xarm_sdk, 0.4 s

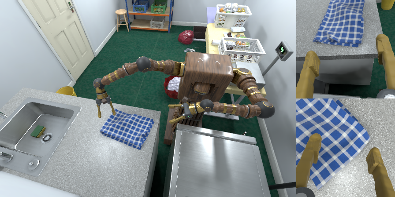R 496 -619 1027, 53 23 -82, 42 -91 1, 80. L 430 -203 1068, 17 -88 -45, -98 -19 0, 98. Camera 876 -213 1796, -58 -17 -79, -23 97 -4
right.set_servo_cartesian([495.6, -619.5, 1026.5, 179.4, -35.3, 25.0])
right.set_gripper_position(681)
left.set_servo_cartesian([430.2, -203.4, 1068.3, -179.5, -63.4, -79.7])
left.set_gripper_position(832)

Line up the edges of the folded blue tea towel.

right.set_servo_cartesian([472.3, -628.4, 1046.5, 179.6, -35.1, 25.0])
left.set_servo_cartesian([430.5, -203.5, 1068.5, -179.4, -63.4, -79.7])
